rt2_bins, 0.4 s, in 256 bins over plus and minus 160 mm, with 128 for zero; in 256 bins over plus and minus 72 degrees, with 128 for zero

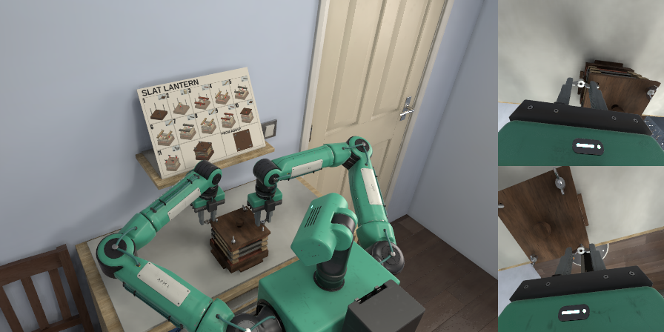R 429 -57 181, 0 0 -100, -11 -99 0, 33. L 548 100 164, 6 0 -100, -5 -100 0, 33. Base. Camera -385 572 1139, 67 -46 -58, -54 -84 4

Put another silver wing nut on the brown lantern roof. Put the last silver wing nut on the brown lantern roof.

0 128 128 125 128 128 128 255 130 103 140 128 133 123 255 128 128 128
